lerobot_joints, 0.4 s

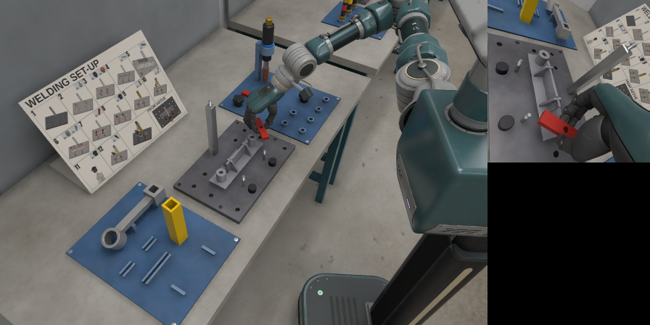R joints 70 101 -89 128 72 -36 13, 389 -330 98, 0 0 -100, 94 35 0, 15, tips 15 30 124, 23 60 125, 7 60 125, -10 42 56, -22 42 51. Torso joints 682. Base. Camera 399 471 860, 3 -65 -76, -100 -6 1
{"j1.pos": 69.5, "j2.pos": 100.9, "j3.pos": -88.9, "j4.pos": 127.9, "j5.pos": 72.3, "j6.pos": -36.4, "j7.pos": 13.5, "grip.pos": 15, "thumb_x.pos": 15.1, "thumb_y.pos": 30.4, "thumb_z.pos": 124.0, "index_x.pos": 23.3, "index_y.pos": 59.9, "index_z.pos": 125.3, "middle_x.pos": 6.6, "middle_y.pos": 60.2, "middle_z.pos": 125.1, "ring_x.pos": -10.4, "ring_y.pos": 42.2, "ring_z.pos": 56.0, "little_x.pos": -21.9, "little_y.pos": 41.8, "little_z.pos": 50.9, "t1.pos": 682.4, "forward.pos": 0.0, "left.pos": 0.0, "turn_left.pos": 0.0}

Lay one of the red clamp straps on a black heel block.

{"j1.pos": 70.1, "j2.pos": 85.8, "j3.pos": -85.2, "j4.pos": 126.4, "j5.pos": 83.5, "j6.pos": -42.1, "j7.pos": -6.0, "grip.pos": 1, "thumb_x.pos": 17.1, "thumb_y.pos": 49.9, "thumb_z.pos": 118.0, "index_x.pos": 21.6, "index_y.pos": 49.0, "index_z.pos": 121.4, "middle_x.pos": 5.5, "middle_y.pos": 52.0, "middle_z.pos": 121.5, "ring_x.pos": -10.1, "ring_y.pos": 42.0, "ring_z.pos": 56.0, "little_x.pos": -21.3, "little_y.pos": 41.4, "little_z.pos": 51.2, "t1.pos": 684.8, "forward.pos": 0.0, "left.pos": 0.0, "turn_left.pos": 0.0}
